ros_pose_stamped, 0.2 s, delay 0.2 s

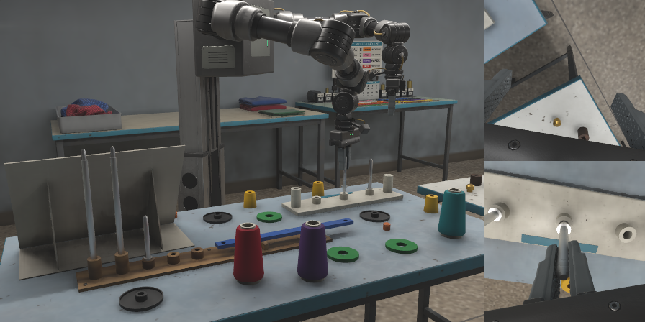R 448 -98 129, 1 0 -100, -41 -91 0, 11. L 573 263 273, 0 0 -100, 0 100 0, 110. Camera 649 -1589 485, -34 91 -22, 94 35 -2
right_pose: {position: {x: 0.4482, y: -0.0982, z: 0.1291}, orientation: {x: 0.978, y: -0.210, z: 0.003, w: 0.000}}
right_gripper: {position: 0.0107}
left_pose: {position: {x: 0.5731, y: 0.2632, z: 0.2729}, orientation: {x: 0.000, y: -1.000, z: 0.000, w: 0.001}}
left_gripper: {position: 0.1100}

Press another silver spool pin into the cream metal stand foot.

right_pose: {position: {x: 0.4480, y: -0.0991, z: 0.1245}, orientation: {x: 0.978, y: -0.210, z: 0.002, w: 0.000}}
right_gripper: {position: 0.0000}
left_pose: {position: {x: 0.5730, y: 0.2629, z: 0.2732}, orientation: {x: 0.001, y: -1.000, z: 0.000, w: 0.000}}
